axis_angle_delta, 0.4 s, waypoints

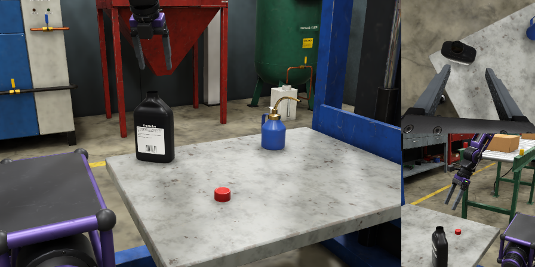R 520 291 300, 23 37 -90, 84 -54 -1, 62. Camera 223 -686 432, 38 87 -31, 92 -40 -1

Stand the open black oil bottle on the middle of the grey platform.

position: 0.8 7.1 -3.9; rotation: 0.30 -0.94 -0.17 0.3
